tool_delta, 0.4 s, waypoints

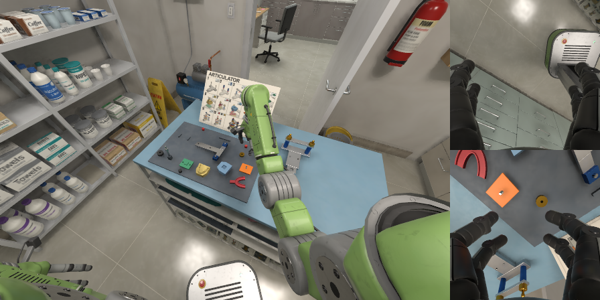R 110 565 496, 4 100 2, -42 0 91, 61, tips 18 -42 147, 18 34 146, -18 34 146, -18 -34 146. L -484 608 11, 0 100 0, 98 0 17, 126, tips 18 74 147, 18 -74 147, -18 -74 147, -18 74 147. Base. Head -10 50. Camera 694, 0 77 64, 100 0 0

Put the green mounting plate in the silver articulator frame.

R638547511499502457511t500498500i500510500m500510500r500491500 L500500500 B500500500
